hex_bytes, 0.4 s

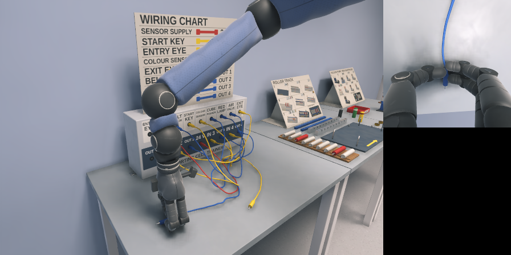R -64 492 524, 1 100 0, 44 0 -90, 0, tips 0 -13 157, 15 5 159, -15 12 159. Base. Camera 493, 0 36 93, 100 1 0

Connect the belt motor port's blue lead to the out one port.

8008037B7800800800FFF80083C7DC8007CD7DD8007CD7EC800800800
